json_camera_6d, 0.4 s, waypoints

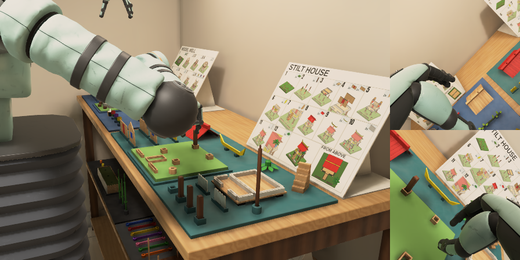R -13 3 964, 5 94 33, 90 -19 40, 15, tips 12 20 105, 13 59 106, 5 36 62. L -270 -395 1264, -1 96 28, -91 11 -40, 81, tips 13 10 103, 18 -89 104, 3 -90 105. Base. Camera 388, 0 -96 -28
{"right": {"position": [-0.013, 0.003, 0.964], "rotation": [-0.442, -0.274, 0.854, 0.895, -0.189, 0.403], "gripper": 0.015, "thumb": [0.012, 0.020, 0.105], "index": [0.013, 0.059, 0.106], "middle": [0.005, 0.036, 0.062]}, "left": {"position": [-0.270, -0.395, 1.264], "rotation": [0.411, 0.255, -0.875, -0.911, 0.107, -0.397], "gripper": 0.081, "thumb": [0.013, 0.010, 0.103], "index": [0.018, -0.089, 0.104], "middle": [0.003, -0.090, 0.105]}, "base": [0.000, 0.000, 0.000]}

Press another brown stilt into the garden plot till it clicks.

{"right": {"position": [-0.029, 0.050, 0.808], "rotation": [-0.415, -0.260, 0.872, 0.910, -0.125, 0.396], "gripper": 0.015, "thumb": [0.013, 0.019, 0.105], "index": [0.013, 0.059, 0.106], "middle": [0.005, 0.036, 0.062]}, "left": {"position": [-0.270, -0.395, 1.264], "rotation": [0.412, 0.256, -0.875, -0.911, 0.106, -0.398], "gripper": 0.081, "thumb": [0.013, 0.010, 0.103], "index": [0.018, -0.089, 0.104], "middle": [0.003, -0.090, 0.105]}, "base": [0.000, 0.000, 0.000]}
